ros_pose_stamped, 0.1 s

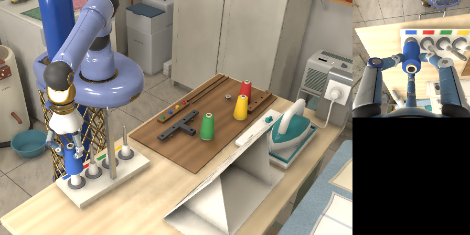R 405 -428 162, 0 0 -100, 61 79 0, 35, tips 0 -25 146, 23 13 146, -22 13 146. Base. Camera 1142 -930 916, -47 65 -59, 79 61 4
pose: {position: {x: 0.4045, y: -0.4285, z: 0.1618}, orientation: {x: -0.322, y: -0.947, z: -0.001, w: 0.001}}
gripper: {position: 0.0350}
thumb: {thumb_x: 0.0000, thumb_y: -0.0250, thumb_z: 0.1458}
index: {index_x: 0.0229, index_y: 0.0131, index_z: 0.1459}
middle: {middle_x: -0.0216, middle_y: 0.0128, middle_z: 0.1463}
base: {forward: 0.0000, left: 0.0000, turn_left: 0.000}

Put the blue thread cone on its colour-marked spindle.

pose: {position: {x: 0.4047, y: -0.4269, z: 0.1298}, orientation: {x: -0.323, y: -0.946, z: 0.001, w: 0.000}}
gripper: {position: 0.0203}
thumb: {thumb_x: 0.0000, thumb_y: -0.0164, thumb_z: 0.1425}
index: {index_x: 0.0090, index_y: 0.0074, index_z: 0.1404}
middle: {middle_x: -0.0077, middle_y: 0.0066, middle_z: 0.1403}
base: {forward: -0.0001, left: -0.0002, turn_left: 0.000}
